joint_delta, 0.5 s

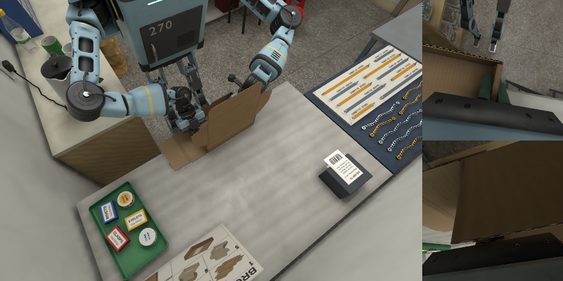R joints 95 29 -115 114 27 -71 105, 470 -110 24, 59 2 -81, -3 100 0, 2. L joints 83 29 -88 92 90 -91 65, 386 126 27, -41 -2 -91, -5 100 0, 9. Torso joints 468. Base. Camera 863 -267 816, -41 22 -88, 51 86 -3

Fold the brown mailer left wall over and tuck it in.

R495500495503473491513498 L490489497471508499477512 T498
